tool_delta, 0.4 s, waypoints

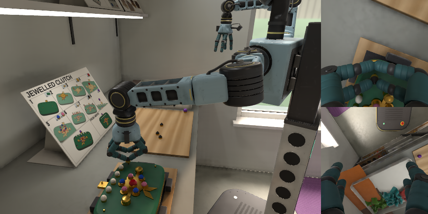R 362 149 1308, 0 100 0, -62 0 -78, 112, tips 19 -66 131, 19 66 131, -19 66 131, -19 -66 131. L -104 412 607, -2 99 10, 99 0 17, 0, tips 19 6 108, 19 -7 108, -19 -11 110, -19 11 110. Base. Camera 476, 0 36 93, 100 0 0

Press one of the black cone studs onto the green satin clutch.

R500500500500500500500 L501502502500500500500t500499499i500503498m500506496r500494496 B500500500
